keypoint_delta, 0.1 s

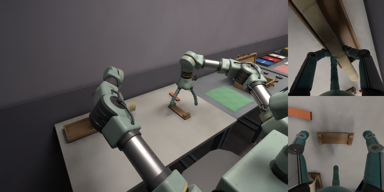R 233 525 761, 0 100 0, 10 0 -99, 142, tips 0 -83 146, 71 41 147, -71 41 146. L -150 550 664, -10 98 16, -52 -19 83, 21, tips 0 26 148, 8 -12 143, -8 -12 143. Base. Camera 618, 1 55 83, 100 -2 0

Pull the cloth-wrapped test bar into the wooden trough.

R500500500t500499500i500500500m500500500 L482498494502500500497499508t500462478i474523475m526523476 B500500500
